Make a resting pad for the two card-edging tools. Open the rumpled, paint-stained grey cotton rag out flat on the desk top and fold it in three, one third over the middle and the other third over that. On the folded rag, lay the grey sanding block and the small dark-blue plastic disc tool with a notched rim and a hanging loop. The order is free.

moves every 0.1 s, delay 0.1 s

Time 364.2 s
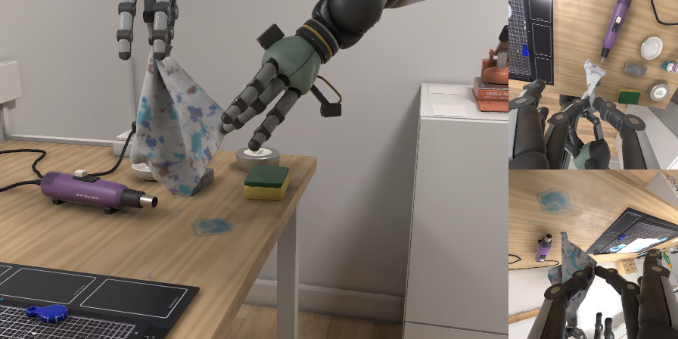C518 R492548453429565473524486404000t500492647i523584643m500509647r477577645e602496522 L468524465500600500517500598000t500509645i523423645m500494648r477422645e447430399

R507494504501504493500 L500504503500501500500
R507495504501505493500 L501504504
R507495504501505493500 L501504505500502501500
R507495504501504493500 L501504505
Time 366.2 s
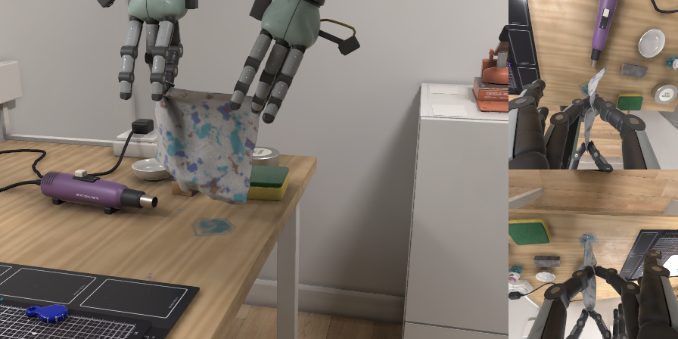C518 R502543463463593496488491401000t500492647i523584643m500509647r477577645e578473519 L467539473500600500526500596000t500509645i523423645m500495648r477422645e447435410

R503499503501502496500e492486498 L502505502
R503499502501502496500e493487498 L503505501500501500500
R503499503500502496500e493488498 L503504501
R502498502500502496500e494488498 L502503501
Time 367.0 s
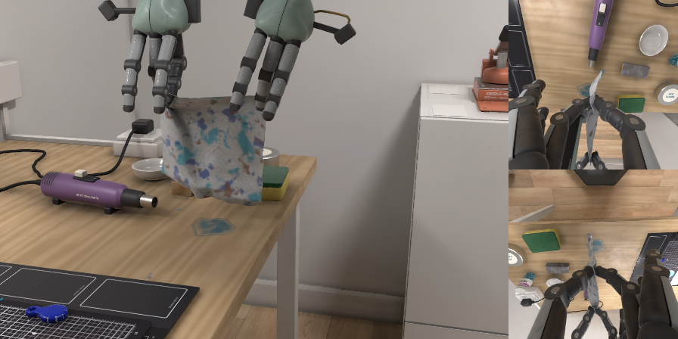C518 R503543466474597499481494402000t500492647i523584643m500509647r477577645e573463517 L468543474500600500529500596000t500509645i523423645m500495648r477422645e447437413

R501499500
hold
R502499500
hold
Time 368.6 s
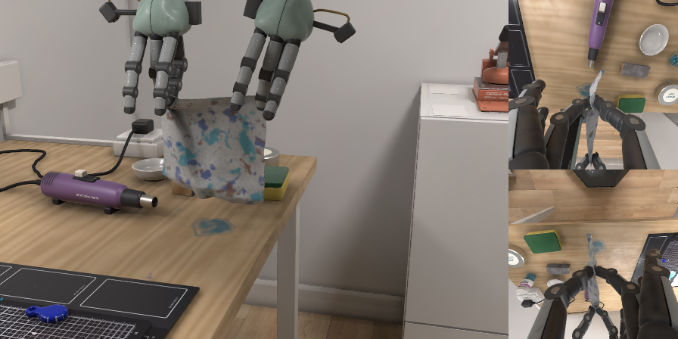C518 R503543466474597499481494402000t500492647i523585643m500509647r477577645e573463517 L468543474500600500528500596000t500509645i523423645m500495648r477422645e447437413

hold
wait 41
R501502501 L502502501500501500500
R502505502e501496502 L502505502
R502507502500501501500e500494502 L502506501500502501500
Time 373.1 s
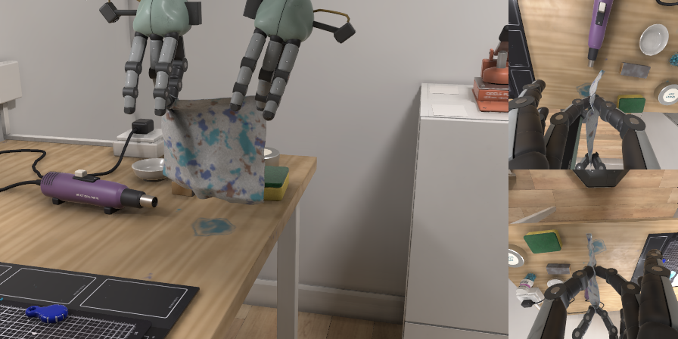C518 R503544466474597499481494402000t500492647i523585643m500509647r477577645e573463517 L468544475500600500529500596000t500509645i523423645m500495648r477422645e447437414

R502507502e500495502 L501507501
R502507501500500501500 L502507501500502500500
R502506500 L502507501500503500500
R502508500 L502508500
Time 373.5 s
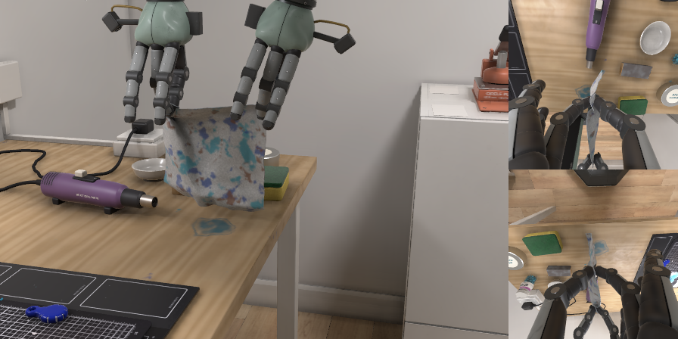C518 R503547467473596500480494402000t500492647i523585642m500509647r477577645e573462517 L468548475500600500532500595000t500509645i523423645m500495648r477422645e448439415

R502508501500500501500 L501508500501502500500e499511500
R502507500 L501508501501503500500
R501508498500500501500 L501508500500503500500
R501509496500499502500 L502508500500503500500
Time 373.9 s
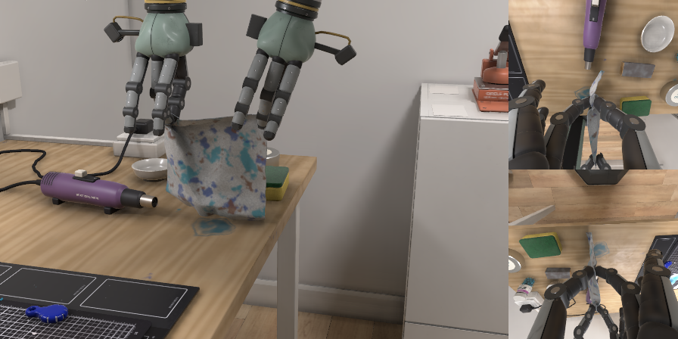C518 R503551467472596500480494402000t500492647i523585642m500509647r477577645e574464517 L468552476500600500536500593000t500509645i523423645m500495648r477422645e447443416

R501509495 L502509499500503500500
R500507494500500502500 L501509498500504500500
R499507493501499502500e500512496 L500509497501504500500
R500508493500499502500 L500509496501504501500
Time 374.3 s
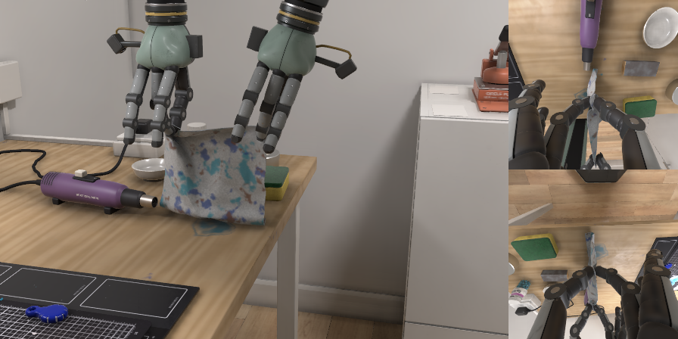C518 R503555465470595500481494402000t500492647i523585642m500509647r477577645e574468516 L468556475500600500541500591000t500509645i523423645m500495648r477422645e447445416

R500508493500499502500 L500509495500505501500
R499507492500499502500 L500508495500505500500
R499507491500499502500 L499507494500505500500e499510496
R499507490499499502500 L498507493500505500500e498511493
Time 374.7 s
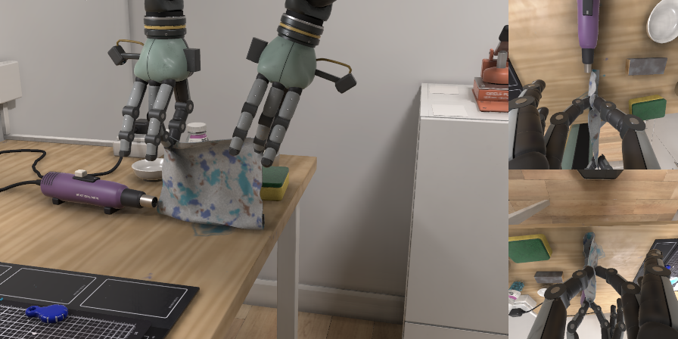C518 R502559462467595499483493402000t500492647i523585642m500509647r477577645e574472515 L468560473500600501547500588000t500509645i523423645m500495648r477422645e447447415

R499506490499499502500 L498507491500505500500e498510493
R498506490500499502500 L498506491500505500500
R498506489500499502500 L498505490500506500500
R499507488499499502500 L498505488500506500500
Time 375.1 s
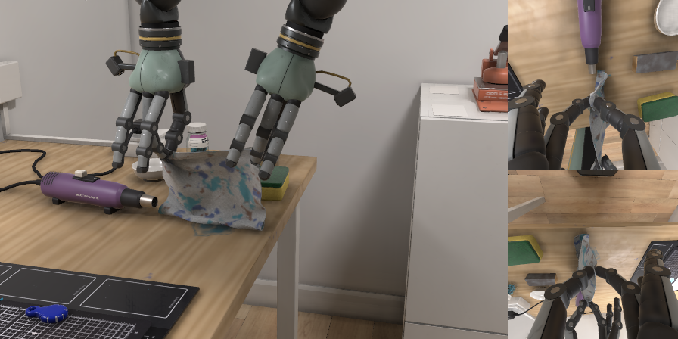C518 R501562457465594498485492401000t500492647i523585642m500509647r477577645e573475513 L466563470500600500554500584000t500509645i523423645m500495648r477422645e446450411

R499506488499499502500 L498505488500505501500
R498506488500499502500 L498505488500505501500
R498506489500499502500 L498505488500505500500e499507489
R498507489499499503500 L498505489500505500500e499509489
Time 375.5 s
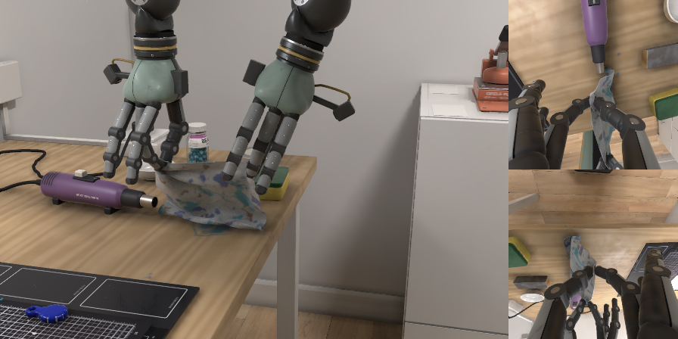C518 R499565452463593497487491401000t500492647i523585642m500509647r477577645e572477510 L465566465499600500560500580000t500509645i523423645m500495648r477422645e446451407

R499507489 L497506489500505500500e499508489
R499507489499500502500 L498506489500506500500
R499506489500499503500 L498505489500506500500
R499507490500499503500 L498505489500505500500
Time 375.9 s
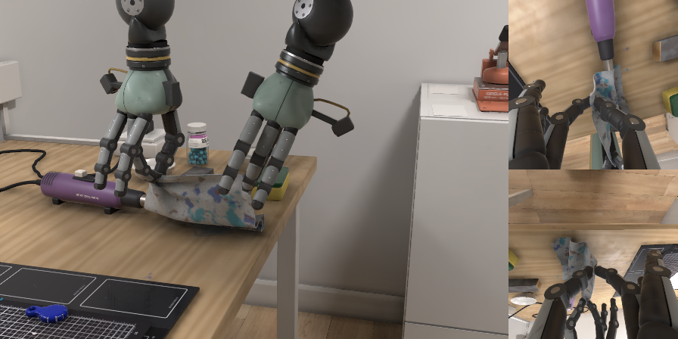C518 R498568448460592495487490401000t500492647i523585642m500509647r477577645e571480509 L464569461500600500566500575000t500509645i523423645m500495648r477422645e445454403

R499507490499499502500 L498506489500505500500
R498507490499499502500 L498506489500505501500
R498507489499499503500 L498506489500505501500
R499506489 L498506489500505500500
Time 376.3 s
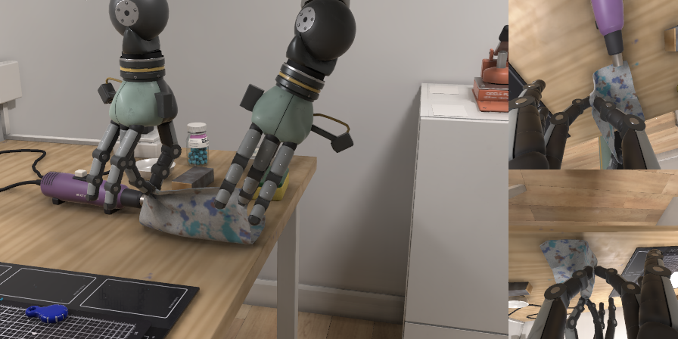C518 R497572443457590494490488401000t500492647i523585642m500509647r477577645e571483506 L462572456499600500572500569000t500509645i523423645m500495648r477422645e445455399

R499506490500499502500 L498505488500505500500
R498506490499499503500 L498505489500505500500
R499506490e502510494 L498505490500504500500
R499506491499500502500e504513494 L498505490500504500500e501506489
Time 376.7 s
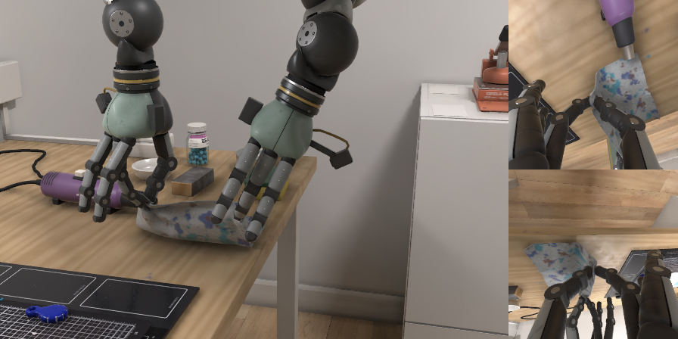C518 R496575439454588492491487401000t500492647i523586642m500509647r477577645e571486503 L461575451500600500577500563000t500509645i523423645m500495648r477422645e445455395

R499506491499499502500e504513494 L498505490501505500500e501508487
R499506491499499502500e504513495 L498505489500505500500e501505490
R498505491499499502500e504512494 L498505490500504501500
R499505492499499502500e504511494 L498505491500504501500m500537475
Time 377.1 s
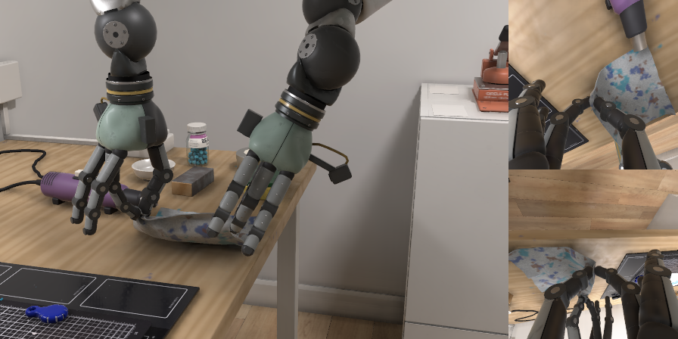C518 R494578435452587491493485401000t500492647i523586642m500509647r477577645e573492501 L459577446500600500582500558000t500509645i523423645m500494649r477422645e446458390

R499504491499499502500e504511494 L499505491500504500500
R499505491499500502500e504511494 L499504491500504500500
R499504492499500502500e503510495 L499504491500503500500
R500505492499499502500e502507495 L499504491500503500500
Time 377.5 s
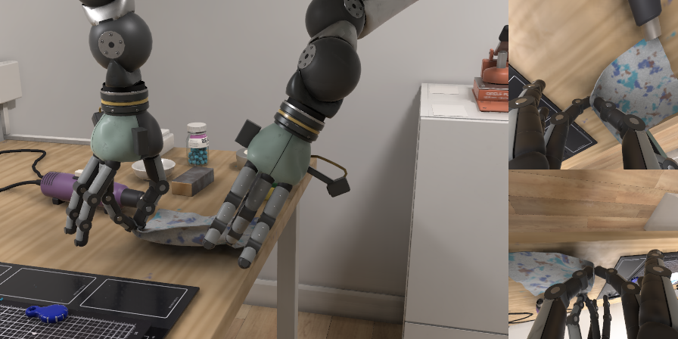C518 R493580431450586489494484402000t500492647i523586642m500509647r477577645e574497499 L458580443500600500585500553000t500509645i523423645m500494649r477422645e446458388

R499504493499499502500e500504495 L499504491500503500500
R499503493499499502500e501505495 L499503492500503500500
R500503493e503508495 L499503493500503500500
R500503494499500502500e504509494 L499503493500503500500
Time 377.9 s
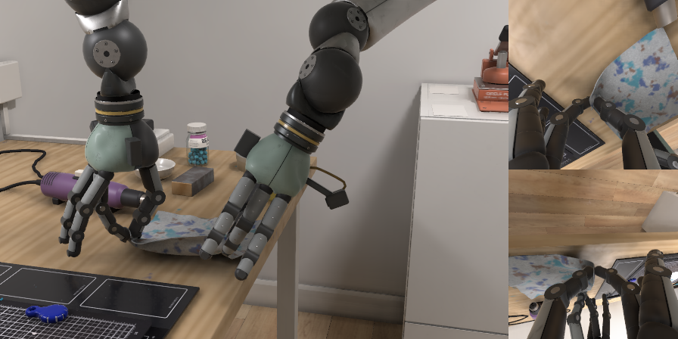C518 R493582428448584487496482402000t500492647i523586642m500509647r477577645e575499497 L457582439500600500587500549000t500509645i523423645m500494649r477422645e446458386

R500503494e503508495 L499503493500503501500
R500503494500499501500e501506495 L499503494500503501500
R499503494500499501500 L500502495500503500500
R500502494499499501500 L500502495
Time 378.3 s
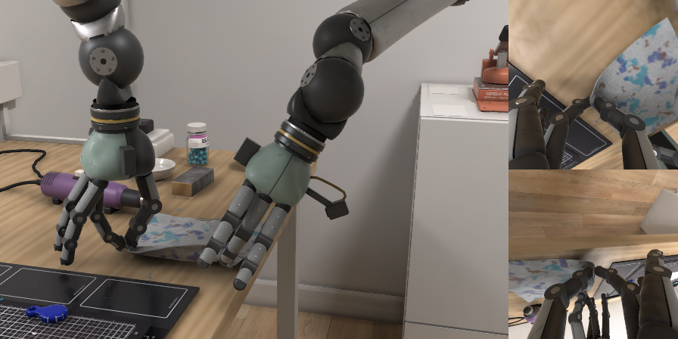C518 R492584426447584486497482402000t500492647i523586642m500509647r477577645e576502495 L456584437499600500589500545000t500509645i523423645m500494649r477422645e446459384

R500502495499500501500e504506496 L500502494500502500500
Re504506497
hold
L501499500
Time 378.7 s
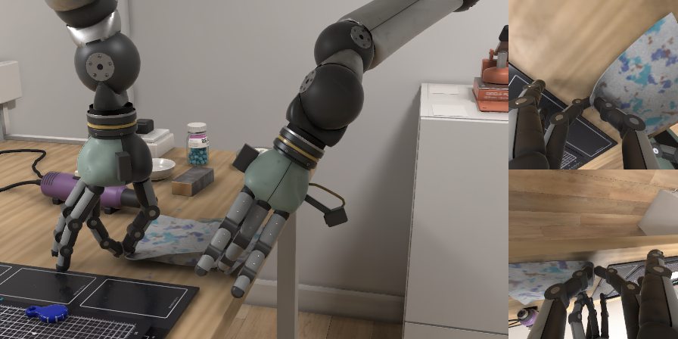C518 R491585424446583486497481402000t500492647i523586642m500509647r477577645e577504494 L456585435500600500590500543000t500509645i523423645m500494649r477422645e446459383

hold
hold
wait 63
R501499498i500503498m500465478 L501499498t500477488m500536476
R501499496t500516490i500504497m500475486r500507497 L500499497t500485492i500493497m500525484r500494497
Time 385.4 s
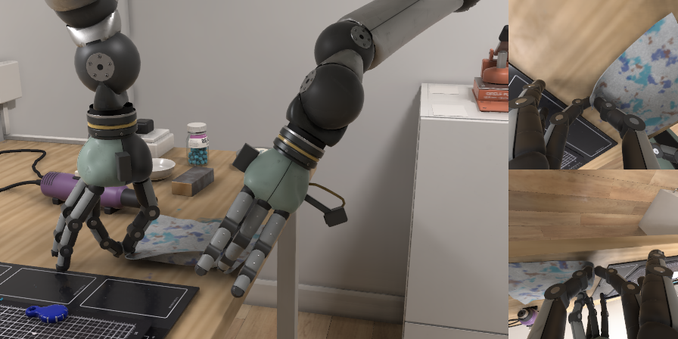C518 R491585424446583486497481402000t500492647i523587641m500509647r477577645e577504494 L456585435500600500590500543000t500509645i523423645m500494649r477422645e446459383

R501499495t500498496i500508494m500496495r500517491 L499499495t500502497i500486492m500503494r500483491
R500499495t500486498i500514489m500511499r500519489 L499499495t500513500i500481488m500486498r500480488
R500499495500499500500t500484499i500513490m500515500r500515490 L499499495t500516500i500483489m500484498r500485490
R500499496t500485500r500509493e502505495 L499499496t500514501i500489492m500484500r500490492
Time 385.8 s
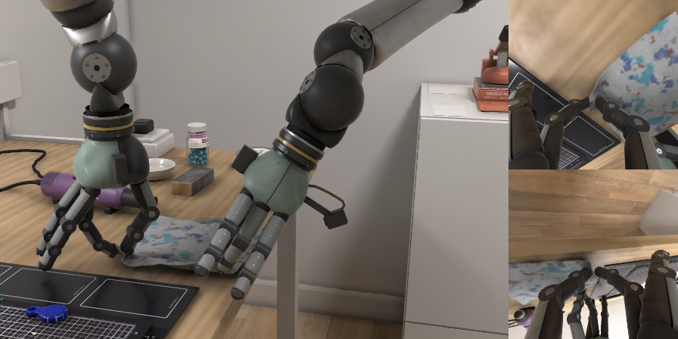C518 R491585422446583485497481402015t500483644i523595635m500516646r477597634e577504492 L455585433500600500590500543015t500518644i523404635m500485646r477403634e447459381

R501498497501499501500t500493501i500507494m500507501r500506495e505508496 L500499496500499500500t500507501i500493495m500493501
R501498498501499501500i500504496m500502500e504506497 L500498497t500502501
R501498498501498501500i500504496e501502498 L500498497500498500500
R501497498 L501497498t500499500
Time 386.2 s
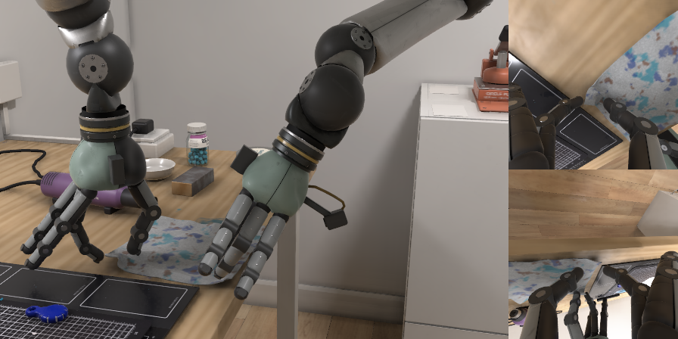C518 R491584421446583485500482402029t500476645i523598633m500522647r477602630e578506491 L455584431500600500590500544029t500524645i523399630m500478647r477398630e447458380

R501497498500498501500 L501497498500498500500i500498498
R501496499501498501500 L500496498501498500500i500498498
R501496499501498501500m500499500 L501495498500498500500
R501495498501498501500 L501495498500498500500
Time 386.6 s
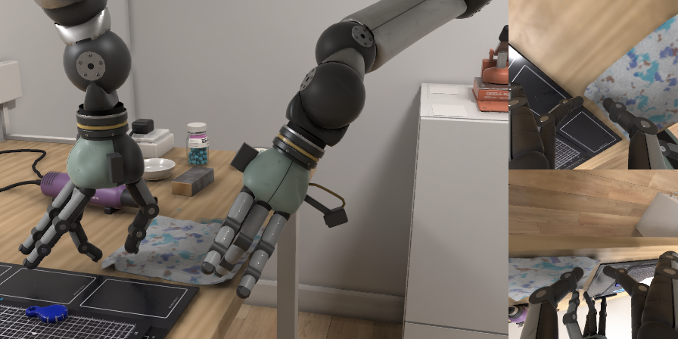C518 R491583420445582484503483402029t500476645i523598633m500522647r477602630e578506492 L454583431500600501588500547029t500524645i523399631m500478647r477398629e447458378

R501495499501498500500 L501495498500498500500
R501495499500498500500 L501495498
R501495499500498501500 L501495499500499501500
R502496500501498501500 L501495499500498501500
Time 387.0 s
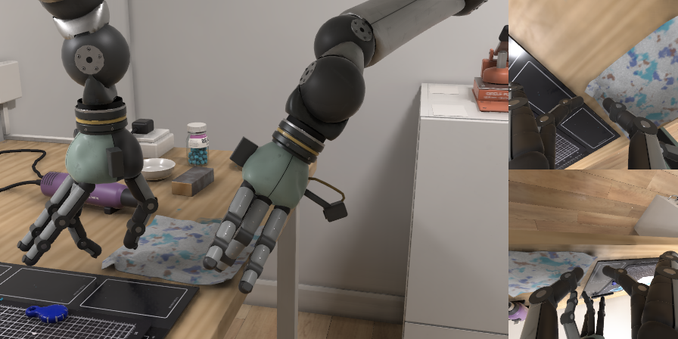C518 R491581420445582483506484402028t500476645i523598633m500522646r477602630e578505493 L454581430500600501587500549029t500524645i523399631m500478647r477398629e448457376

R502496500 L502495500
R501496500 L502496500500499500500
hold
R501499500500499500500 L501498499
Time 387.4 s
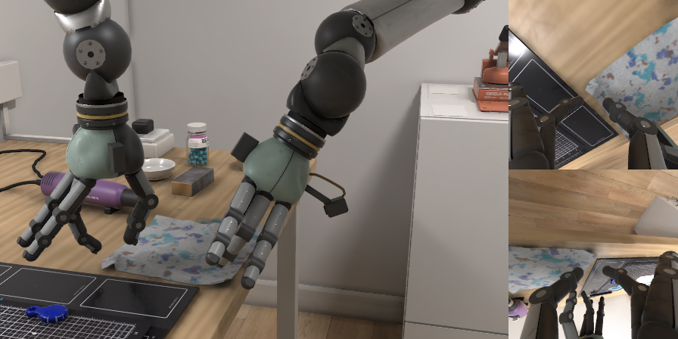C518 R491580420445582483507484401028t500476645i523598633m500522646r477602630e577504493 L454580430500600501586500551029t500524645i523399631m500478647r477398629e448457376

hold
hold
R501499500501499501500 L502499501
R501499501501498501500 L502500501500499500500
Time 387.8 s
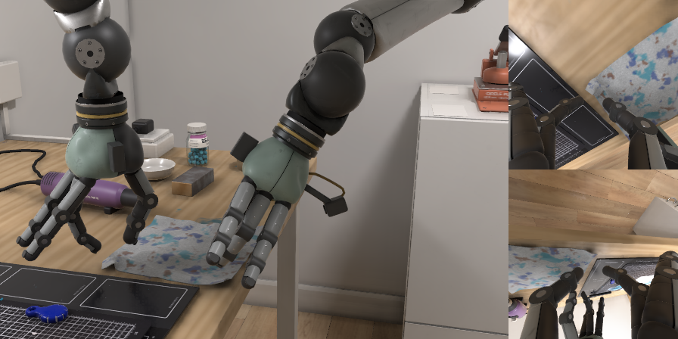C518 R491580420445582483508485402028t500476645i523598633m500522646r477602630e577504493 L455580430500600501586500551029t500524645i523399631m500478647r477398629e448457376

R501499502502497500500 L503500501
R500500502502496500500 L503500502500499500500
R500500501502495500500 L503500502500498500500
R501501502503495500500 L503501502
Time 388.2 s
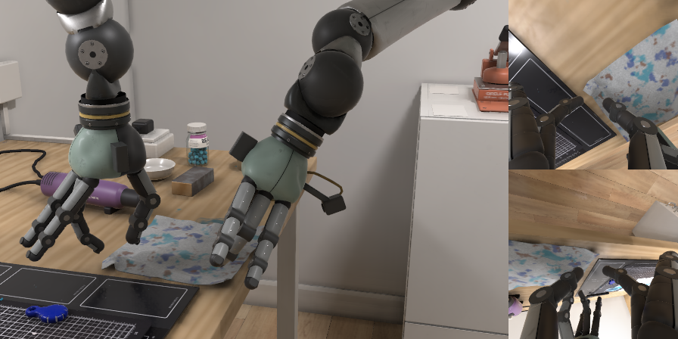C518 R491580421446582482514488402028t500476645i523598633m500522646r477602630e576502494 L455581431500600500585500553029t500524645i523399631m500478647r477398629e447457377

R501501502503495501500 L503502502500498500500
R500501502503495501500 L503502502
R500502502503494501500 L503502501500498500500
R501502501503494500500e499500499 L503503501500498500500
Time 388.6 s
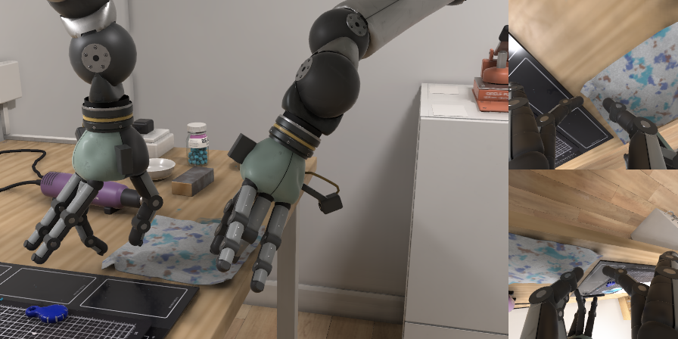C518 R490581422447583481522492403028t500476645i523598633m500522646r477602630e575501495 L456582432500600500584500555029t500524645i523399631m500478647r477398629e447458378

R501502502503494500500e502503498 L503503501500498500500
R501503501503494501500e501503498 L502503501500498500500
R501504501503494501500e499500498 L502504501500498500500
R501504500503494500500 L502504500
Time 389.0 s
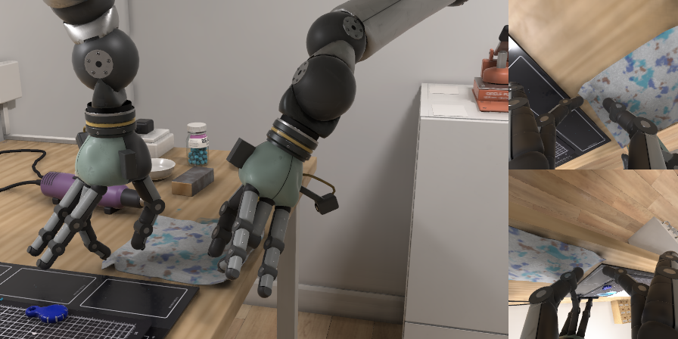C518 R490583422448583480530496405028t500476645i523598633m500522646r477602630e576501494 L456584432500600500582500557029t500524645i523399631m500478647r477398629e447458380

R500503500503495500500 L501504500500499500500
R501504500502496501500e500503497 L501504499
R501504499501497501500e504508496 L501504499
R501506500e504509495 L502503500
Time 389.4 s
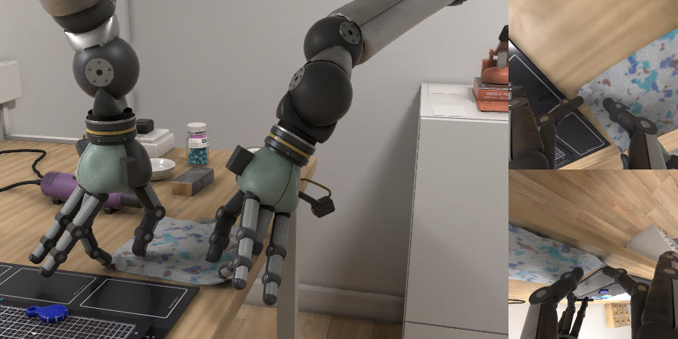C518 R490585422449584480537500407028t500476645i523598633m500522646r477602630e575501494 L457586432501600500581500558029t500524645i523399631m500478647r477398629e447459381

R501506500e502506495 L502503500
R502506500 L501502500e501505499
L501501500
R501501500
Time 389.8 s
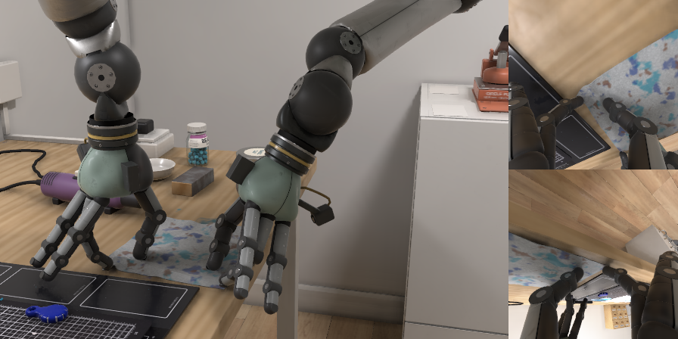C518 R490587422449583480537500407028t500476645i523598633m500522646r477602630e577504492 L457587432500600500581500558028t500524645i523399631m500478647r477398629e447461381

L501500499
Rt500500499
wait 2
R502501499501500500500 L501501499
R502502499502501500500 Lm500499500
